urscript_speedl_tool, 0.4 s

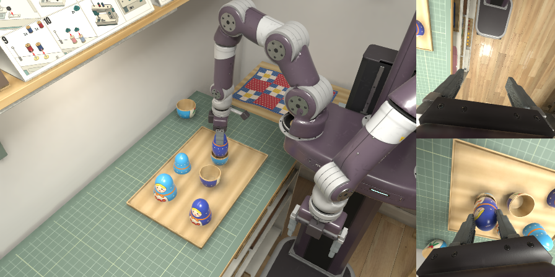R 51 929 972, 0 100 0, -14 0 -99, 47. L 256 772 446, 0 100 0, 84 0 -55, 94. Base. Camera 1071, 0 69 72, 100 0 0

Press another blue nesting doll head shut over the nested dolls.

speedl(in_tool([-0.001, 0.000, 0.046, 0.00, 0.00, 0.00]), a=5) # right
rq_move(154) # right
speedl(in_tool([0.000, 0.000, 0.000, 0.00, 0.00, 0.00]), a=5) # left
rq_move(0) # left
set_base([0.000, 0.000, 0.000])
